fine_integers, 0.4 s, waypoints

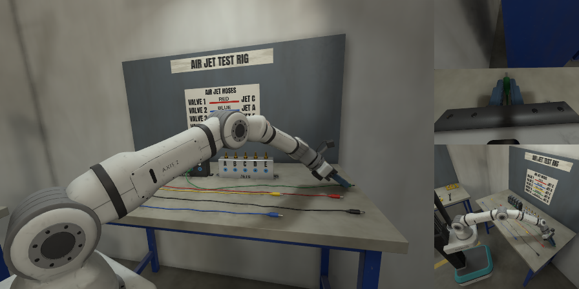R 828 -386 26, 29 -73 -62, -93 -37 0, 13. Base. Camera -58 -398 370, 82 53 -21, 53 -85 -6
82849,-38619,2645,20404,-13776,9809,1276,0,0,0

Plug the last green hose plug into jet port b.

82145,-36594,4898,23027,-9703,12128,0,2,0,0
